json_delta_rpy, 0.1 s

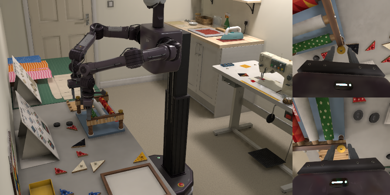R 559 -141 141, 0 0 -100, 100 3 0, 42. L 559 157 141, 1 0 -100, 35 94 0, 42. Base. Camera 934 1789 997, -37 -83 -41, -91 40 1

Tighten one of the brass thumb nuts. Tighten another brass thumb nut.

{"right": {"position": {"x": 0.3, "y": -0.9, "z": -0.9}, "rotation": {"roll": -0.1, "pitch": -0.1, "yaw": 0.0}, "grip": 0.02}, "left": {"grip": 0.01}}
